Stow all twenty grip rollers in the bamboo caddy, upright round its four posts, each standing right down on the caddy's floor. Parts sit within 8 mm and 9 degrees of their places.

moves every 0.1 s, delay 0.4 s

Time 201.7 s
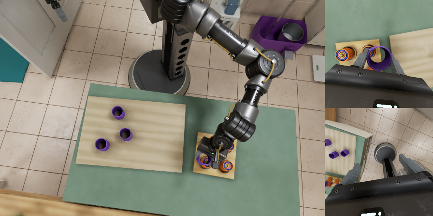C574 R411672397500600500459500591110e413593461 L556743261483592465410499544056e597670338

L535500492500481499500
L526500494500484499500
L518500497500487499500
L509499499
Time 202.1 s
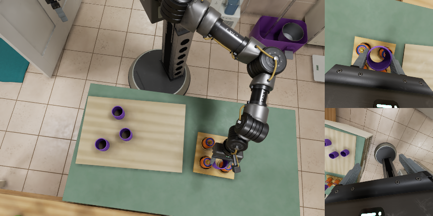C574 R411672397500600500459500591110e413593461 L574744257493592462401499517056e598670340

hold
L500500500500500500500
hold
hold
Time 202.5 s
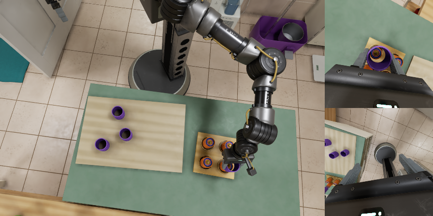C574 R412672397500600500459500591110e413593461 L585744254502592461400500494056e598670339

L499508500
L499517500
L499519500
L499516500
L500516500e498512502
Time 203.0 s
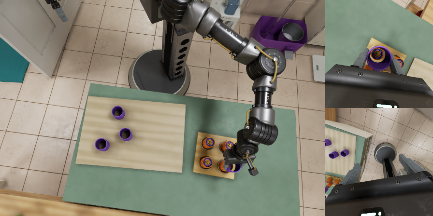C574 R411672397500600500459500591110e413593461 L586744254503592462400500492056e598670339

L500519501
L500526501
L500529500
L500524500
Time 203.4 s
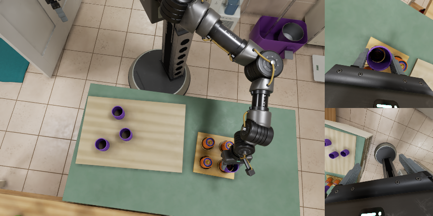C574 R411672397500600500459500591110e413593461 L586751254503592462400500492056e597673339

L500515500
L500507501
hold
hold
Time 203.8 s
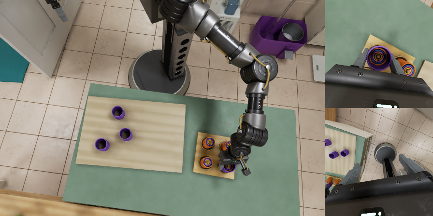C574 R411672397500600500459500591110e413593461 L586761254503592462400500492056e595678338

hold
hold
L500501500500500500514
L500501500500500500511
